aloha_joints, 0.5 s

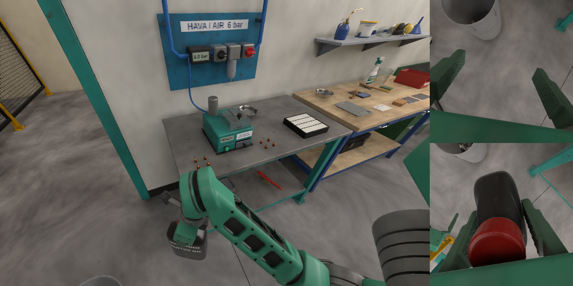R joints 0 -45 81 90 126 145 -70, 401 -223 1037, 26 6 -96, 23 -97 0, 57. L joints -42 -52 56 89 138 82 -13, 345 26 816, 50 -5 -86, -50 -83 -25, 104. Torso joints 320. Base. Head -65 40. Camera 236 -77 1553, 32 -70 -64, -91 -42 0
[-0.731, -0.902, 0.973, 1.552, 2.407, 1.427, -0.232, 1.00, 0.008, -0.778, 1.415, 1.566, 2.199, 2.531, -1.217, 0.55, 0.320, 0.000, 0.000, 0.000, -1.142, 0.699]

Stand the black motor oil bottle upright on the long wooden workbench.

[-0.730, -0.900, 0.973, 1.550, 2.407, 1.426, -0.232, 1.00, 0.008, -0.779, 1.422, 1.563, 2.196, 2.536, -1.222, 0.46, 0.320, -0.040, -0.039, 0.004, -1.142, 0.699]
